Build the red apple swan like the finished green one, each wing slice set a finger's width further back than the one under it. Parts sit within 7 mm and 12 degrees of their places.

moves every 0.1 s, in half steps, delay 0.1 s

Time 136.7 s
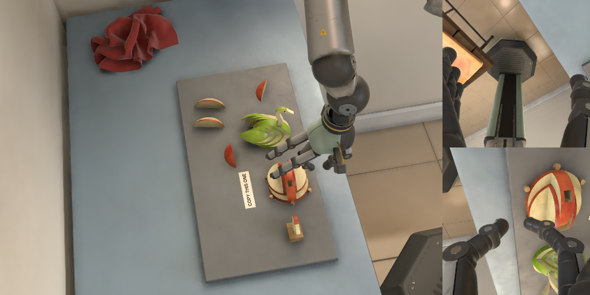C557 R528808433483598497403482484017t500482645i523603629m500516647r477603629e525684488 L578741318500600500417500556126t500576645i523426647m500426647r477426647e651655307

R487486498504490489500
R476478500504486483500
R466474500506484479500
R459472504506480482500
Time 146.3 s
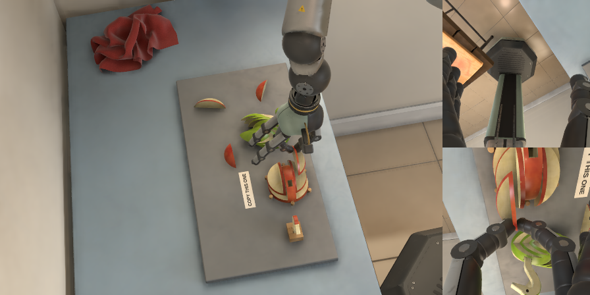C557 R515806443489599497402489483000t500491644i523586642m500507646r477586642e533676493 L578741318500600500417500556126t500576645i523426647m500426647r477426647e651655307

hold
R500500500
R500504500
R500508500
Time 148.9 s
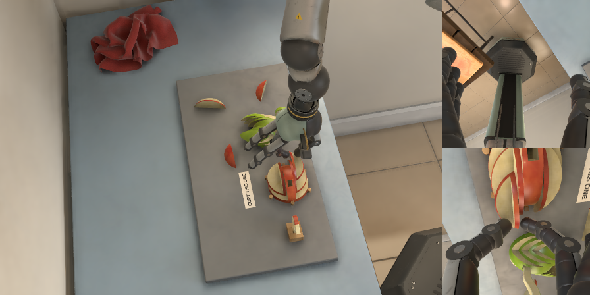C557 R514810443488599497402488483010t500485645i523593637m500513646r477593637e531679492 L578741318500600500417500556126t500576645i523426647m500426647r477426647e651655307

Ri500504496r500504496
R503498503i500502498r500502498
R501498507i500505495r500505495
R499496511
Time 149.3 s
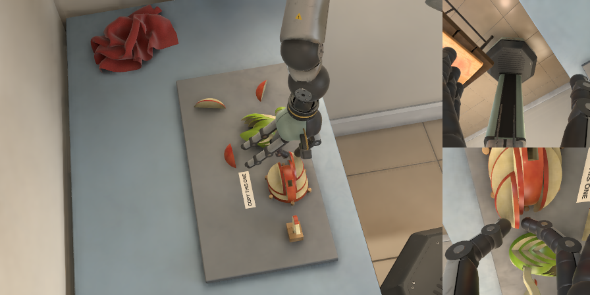C557 R514810443488599497402488483011t500485645i523597634m500514646r477597634e531679492 L578741318500600500417500556126t500576645i523426647m500426647r477426647e651655307

R498496515
R499500520
R500506521500502503500
R500510516
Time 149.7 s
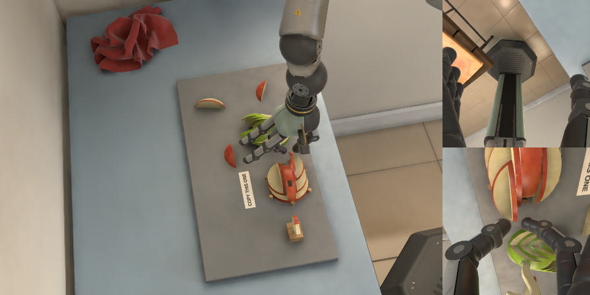C557 R513810445488599497402487483011t500485645i523598634m500514646r477598634e532678492 L578741318500600500417500556126t500576645i523426647m500426647r477426647e651655307

R501512513501502502500
R501510507
R501508504
R503506503
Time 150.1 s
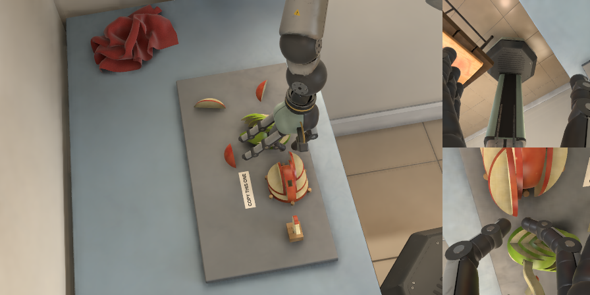C557 R513813449487599498402486485011t500485645i523598633m500514646r477598633e531678492 L578741318500600500417500556126t500576645i523426647m500426647r477426647e651655307

hold
R503498500
hold
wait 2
R502498496
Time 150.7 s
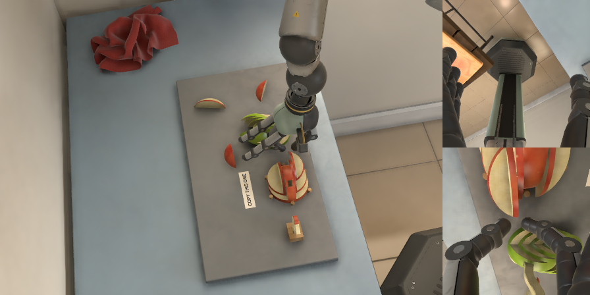C557 R513814449487599498402486485011t500485645i523598633m500514646r477598633e531679492 L578741318500600500417500556126t500576645i523426647m500426647r477426647e651655307

R503496492
R503498492
R505498493
R503498495
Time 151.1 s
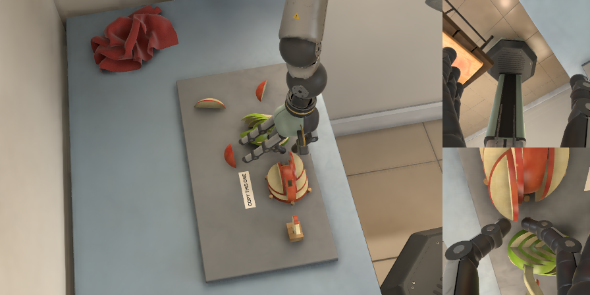C557 R513814447487599498402487485011t500485645i523598633m500514646r477598633e531679492 L578741318500600500417500556126t500576645i523426647m500426647r477426647e651655307

R502498493
hold
R502498496
hold
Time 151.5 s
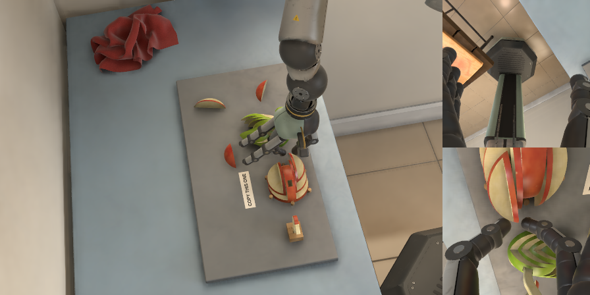C557 R513814446487599498402486485011t500485645i523598633m500514646r477598633e530680491 L578741318500600500417500556126t500576645i523426647m500426647r477426647e651655307

hold
hold
R506498500500504503500
R510498499500508506500
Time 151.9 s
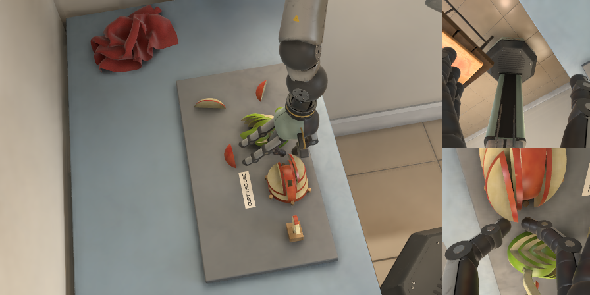C557 R513814446486599498402486485011t500485645i523598633m500514646r477598633e530680491 L578741318500600500417500556126t500576645i523426647m500426647r477426647e651655307

R511498498500508506500
R510498496498508504500
R506498495
R503498495500502503500
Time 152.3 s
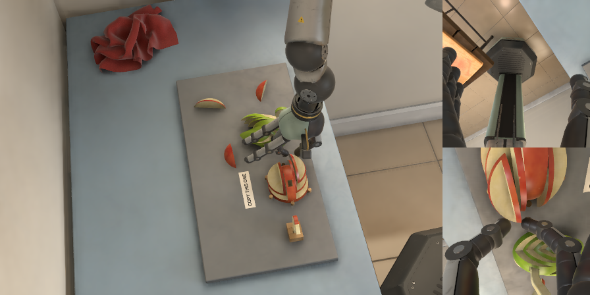C557 R515814445483599498402483490011t500485645i523598633m500514646r477598633e530681491 L578741318500600500417500556126t500576645i523426647m500426647r477426647e651655307

R503498495
R505498496
R503498497
R503498497
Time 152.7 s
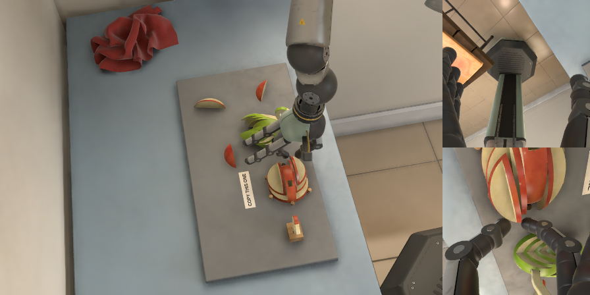C557 R515814444482598499402482491011t500485645i523598633m500514646r477598633e529681491 L578741318500600500417500556126t500576645i523426647m500426647r477426647e651655307

hold
hold
hold
R501484507500498497500t500497500m500503500
R498470513500496494500e522478513
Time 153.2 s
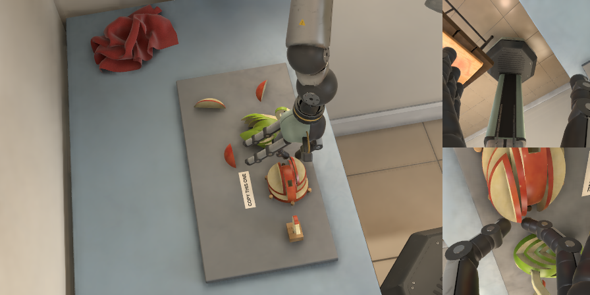C557 R515814444482598499402482491011t500485645i523598633m500514646r477598633e529682491 L578741318500600500417500556126t500576645i523426647m500426647r477426647e651655307

R494458511502488487500
R488452505503482482500
R482454500504478480500
R477460498504478480500
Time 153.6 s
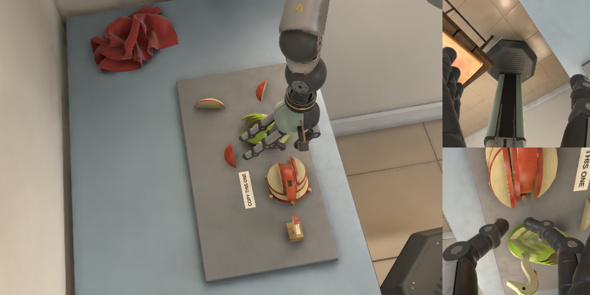C557 R514807446489599499402489485016t500482645i523598633m500516646r477598633e534676493 L578741318500600500417500556126t500576645i523426647m500426647r477426647e651655307

R470466499504474486500
R464472502502470496500
R458476507500468500500
R451478511500468500500
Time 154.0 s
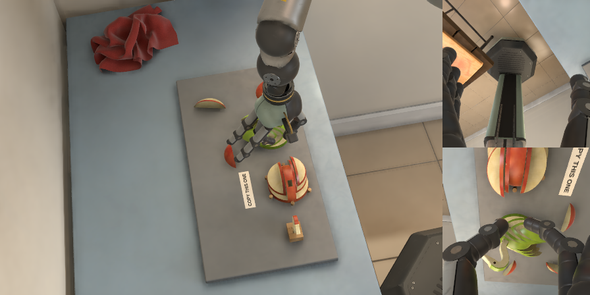C557 R507798445500600500407501464017t500482645i523598633m500517646r477598633e534674492 L578741318500600500417500556126t500576645i523426647m500426647r477426647e651655307

R451482514500470500500
R455488515500470500500
R462492523500468500500
R470496529500468500500
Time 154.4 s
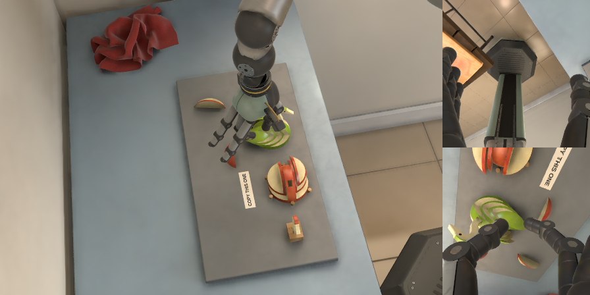C557 R496795448501600500418501443017t500482645i523598633m500517646r477598633e533674491 L578741318500600500417500556126t500576645i523426647m500426647r477426647e651655307

R472498535500468503500
R472500538500468503500
R472500541500470500500
R473502542500470500500
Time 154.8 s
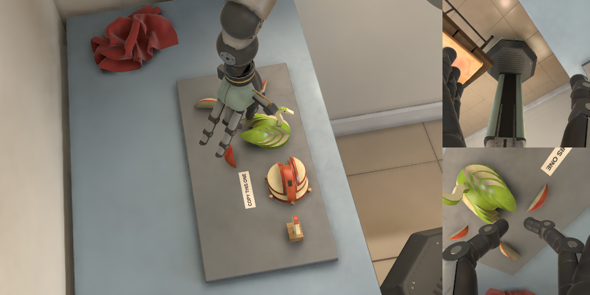C557 R489795455500600500434500425017t500482645i523598633m500517646r477598633e533672490 L578741318500600500417500556126t500576645i523426647m500426647r477426647e651655307

R470504545500468500500
R468504546501468502500
R471504546501468502500
R476506545498470501500
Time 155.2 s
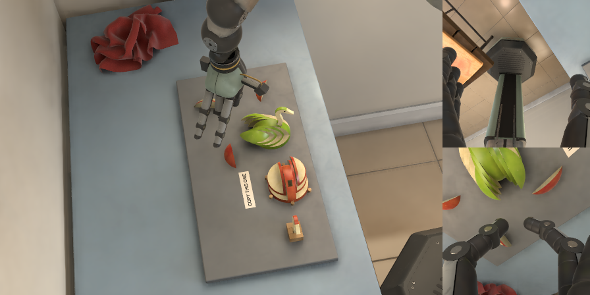C557 R482796465501600500454501411017t500482645i523598633m500517646r477598633e532672489 L578741318500600500417500556126t500576645i523426647m500426647r477426647e651655307

R478514548496470501500
R481522548496470501500
R484532546494472502500
R489538542494476502500
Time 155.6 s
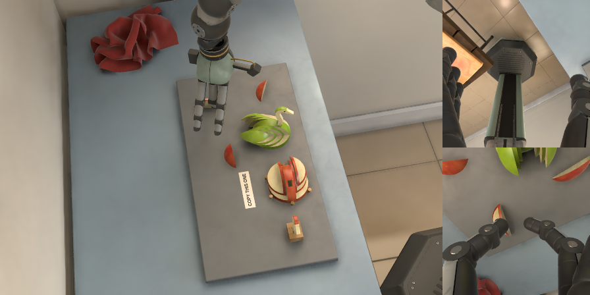C557 R476799475500600498475498403017t500482645i523598633m500517646r477598633e530673488 L578741318500600500417500556126t500576645i523426647m500426647r477426647e651655307

R493532532496484501500
R497522524497488503500
R499512511
hold
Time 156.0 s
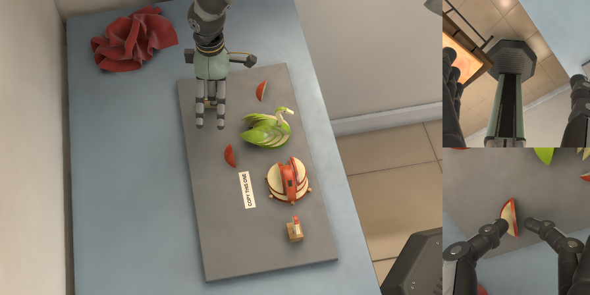C557 R474807482500600494489495401017t500482645i523598633m500517646r477598633e528678488 L578741318500600500417500556126t500576645i523426647m500426647r477426647e651655307

R503498500500500500500
hold
hold
R503502500
R503510500
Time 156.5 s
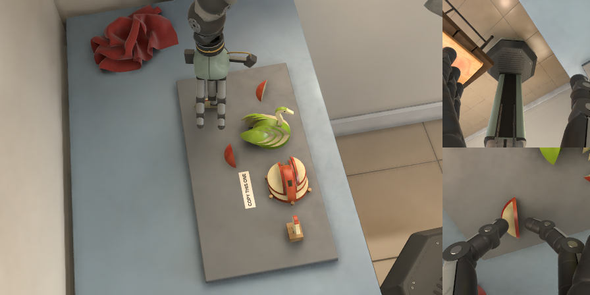C557 R474807482500600494490494401017t500482645i523598633m500517646r477598633e528679488 L578741318500600500417500556126t500576645i523426647m500426647r477426647e651655307

R503516500
R503520500
R503520500
R503516500
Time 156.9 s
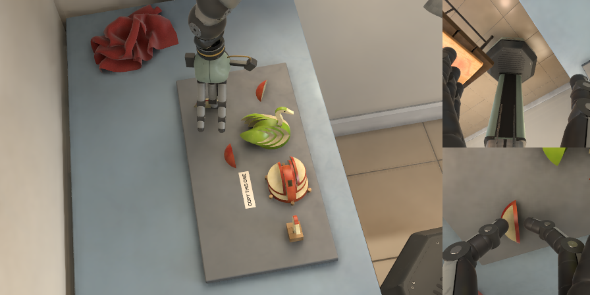C557 R474810482500600494490494401017t500482645i523598633m500517646r477598633e527681488 L578741318500600500417500556126t500576645i523426647m500426647r477426647e651655307

R503512500
R503508500
hold
hold
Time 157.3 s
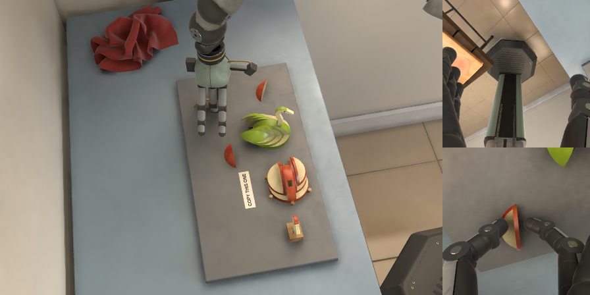C557 R474814482500600494490494401017t500482645i523598633m500517646r477598633e526684487 L578741318500600500417500556126t500576645i523426647m500426647r477426647e651655307

hold
Rt500503500m500497500
Rt500505500m500496500
Rm500496500
Rt500505500m500495500
Rt500505500m500495500
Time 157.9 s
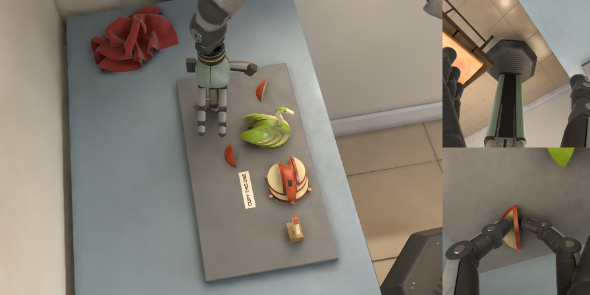C557 R474814482500600494490494401010t500486645i523598633m500513646r477598633e526684487 L578741318500600500417500556126t500576645i523426647m500426647r477426647e651655307

Rt500505500m500495500
Rt500505500m500495500
Rt500501500m500499500
R502498499t500503498i500504497m500495497r500504497
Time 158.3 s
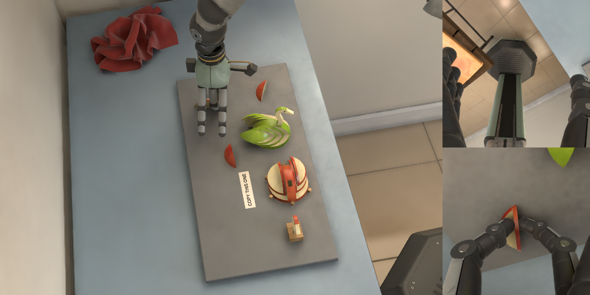C557 R474814482500600494490494401002t500490645i523598633m500509647r477598633e526684487 L578741318500600500417500556126t500576645i523426647m500426647r477426647e651655307

Rt500504498i500501500m500492496r500501500
R503498500t500505498i500498502m500491497r500498502
Ri500495504m500492497r500495504
Ri500495504r500495504
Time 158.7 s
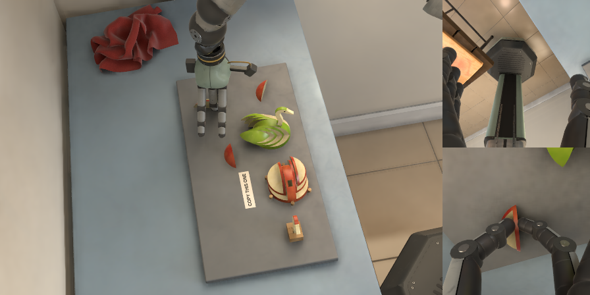C557 R473814482500600494490494401001t500490645i523598634m500508646r477598634e525684487 L578741318500600500417500556126t500576645i523426647m500426647r477426647e651655307

Rt500505498m500493497
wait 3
Ri500499501r500499501
hold
hold
R503478500
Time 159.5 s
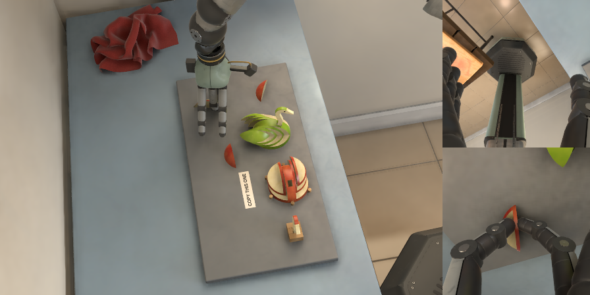C557 R473814482500600494490494401000t500490645i523593637m500508646r477593637e526684487 L578741318500600500417500556126t500576645i523426647m500426647r477426647e651655307

R503458497500498500500
R502450490501488502500
R504456483501478502500
R506464476503472500500
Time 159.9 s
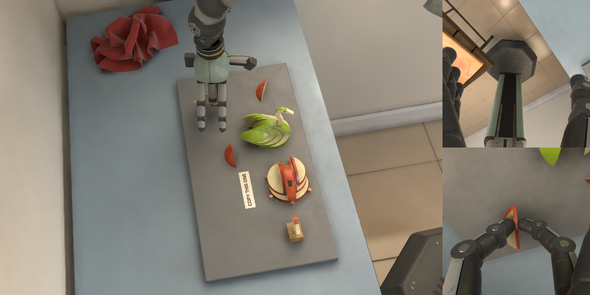C557 R473808481500600495494495400000t500490645i523592638m500508646r477592638e528679488 L578741318500600500417500556126t500576645i523426647m500426647r477426647e651655307

R506468471503470500500
R508474464503468500500
R508476461504468502500
R513480460504468502500
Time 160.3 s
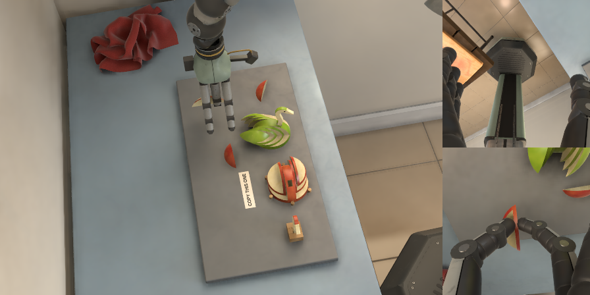C557 R474801475500600497516497401000t500490645i523592638m500508646r477592638e528673486 L578741318500600500417500556126t500576645i523426647m500426647r477426647e651655307

R516482460503468500500
R517486461503468500500
R518490466503468500500
R521492466500468500500
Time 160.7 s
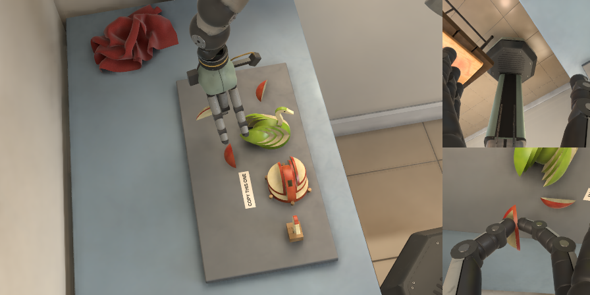C557 R476798467500600499537499407000t500490645i523592638m500508646r477592638e528670483 L578741318500600500417500556126t500576645i523426647m500426647r477426647e651655307

R523492469500468500500
R526494466500468500500
R528494468500468500500
R528494468500468500500
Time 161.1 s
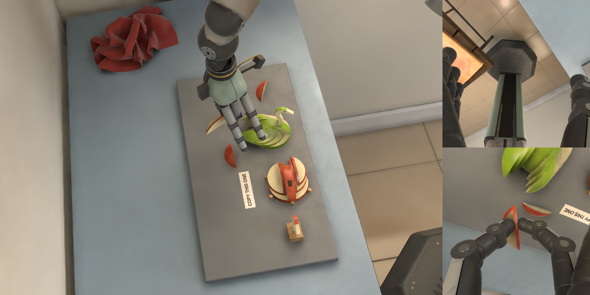C557 R481797458500600500561500420000t500490645i523592638m500508646r477592638e528668481 L578741318500600500417500556126t500576645i523426647m500426647r477426647e651655307

R529494469500468500500
R529496469500468500500
R528496471500468500500
R527496474500468500500
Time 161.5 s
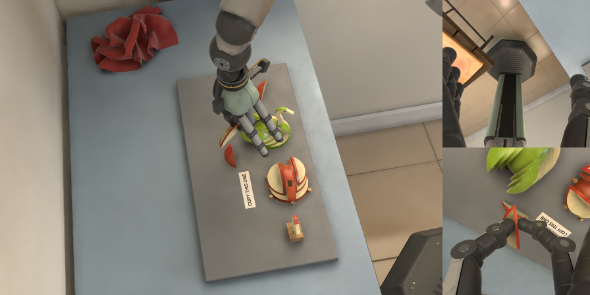C557 R487796452500600500578500438000t500490645i523592638m500508646r477592638e528666480 L578741318500600500417500556126t500576645i523426647m500426647r477426647e651655307

R527496476500468500500
R526496478498468501500
R525496481500468500500
R525498483500468497500
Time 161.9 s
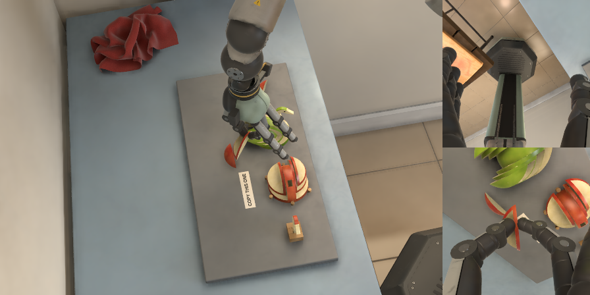C557 R491796447500600500590500456000t500490645i523592638m500508646r477592638e528664478 L578741318500600500417500556126t500576645i523426647m500426647r477426647e651655307

R521500487499468493500
R522502492498468491500
R525502492499470490500
R526506493499470490500
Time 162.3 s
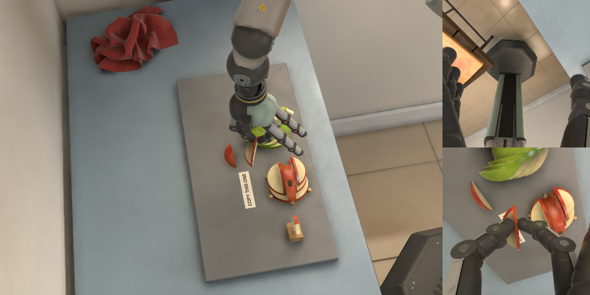C557 R496796443503600500598497479000t500490645i523592638m500508646r477592638e527664477 L578741318500600500417500556126t500576645i523426647m500426647r477426647e651655307

R524508495499470490500
R522510494499470490500
R520514496501472492500
R517522498501478492500
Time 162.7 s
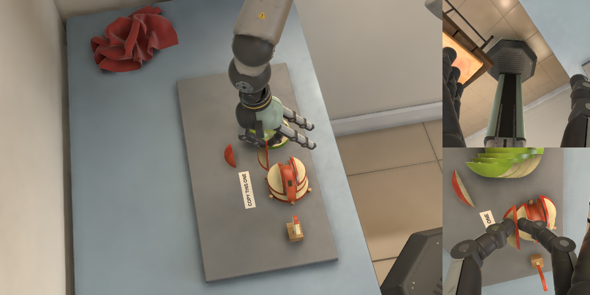C557 R501798442510599501599490501000t500490645i523592638m500508646r477592638e525665475 L578741318500600500417500556126t500576645i523426647m500426647r477426647e651655307

R514528498500486494500
R509530498
R507528499
R506516500
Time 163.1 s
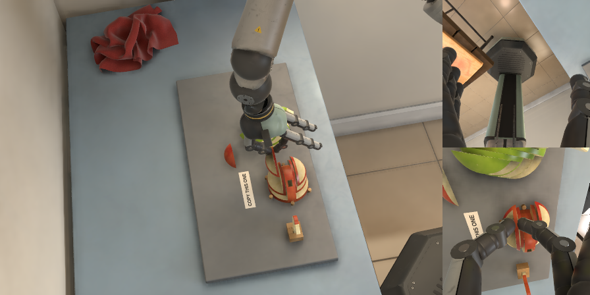C557 R504803441515599503597484516000t500490645i523592638m500508646r477592638e521671473 L578741318500600500417500556126t500576645i523426647m500426647r477426647e651655307

hold
hold
hold
R503500500
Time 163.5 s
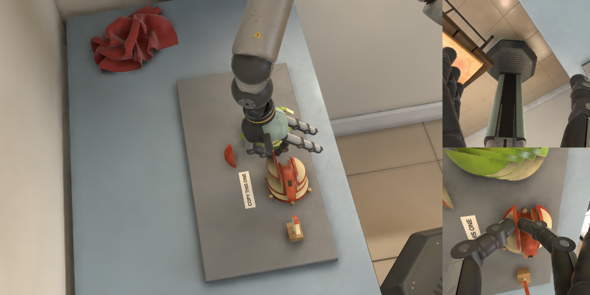C557 R504806441515599504598484516000t500490645i523592638m500508646r477592638e520673474 L578741318500600500417500556126t500576645i523426647m500426647r477426647e651655307

R503504500
R502510499500500503500
R503512497
R504510499
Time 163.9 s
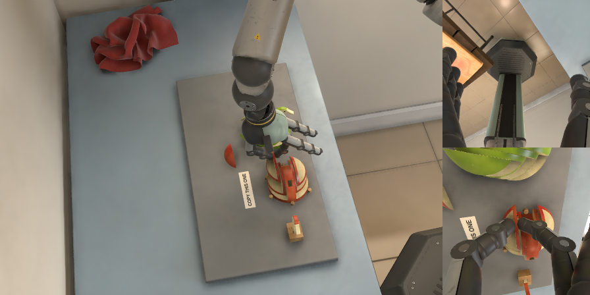C557 R504808441514599503598485516000t500490645i523592638m500508646r477592638e520674474 L578741318500600500417500556126t500576645i523426647m500426647r477426647e651655307

R503508500
R503506500
R503502500
R503500500
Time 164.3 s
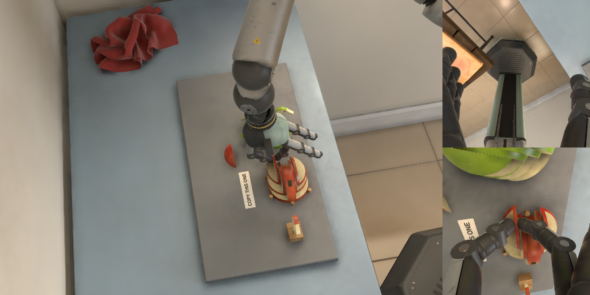C557 R504810440514599503598485516000t500490645i523592638m500508646r477592638e519676474 L578741318500600500417500556126t500576645i523426647m500426647r477426647e651655307

hold
hold
hold
Rt500502499m500497499
Rt500500501m500499500
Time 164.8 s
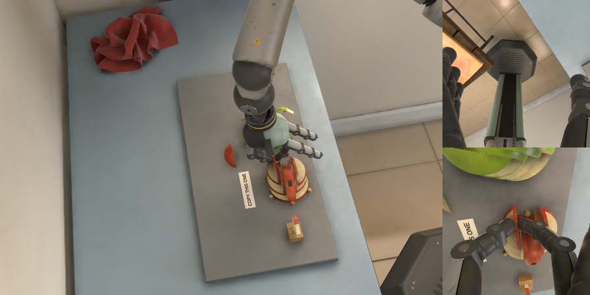C557 R504810440514599503598486516000t500490645i523592638m500508646r477592638e519677474 L578741318500600500417500556126t500576645i523426647m500426647r477426647e651655307

Rt500499500m500501500
Rt500499500
Rt500499499m500501499
Rt500498500m500501500
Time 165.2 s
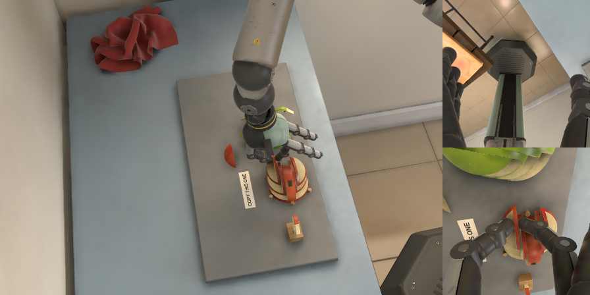C557 R504810440514599503598486516003t500489645i523592638m500510647r477592638e519677474 L578741318500600500417500556126t500576645i523426647m500426647r477426647e651655307

Rt500496500m500504500
hold
Ri500503498r500503498
Ri500506495r500506495
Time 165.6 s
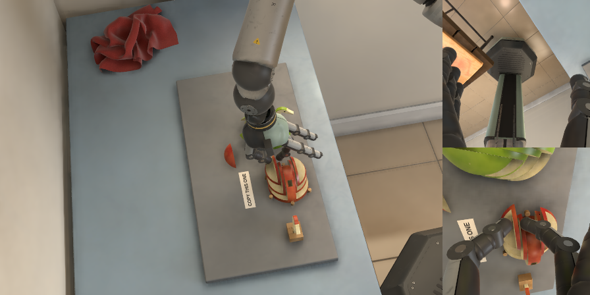C557 R504810440514599503598486516009t500486645i523592638m500513647r477592638e519677474 L578741318500600500417500556126t500576645i523426647m500426647r477426647e651655307

Ri500508493r500508493
Ri500506495r500506495
Ri500506495r500506495
hold
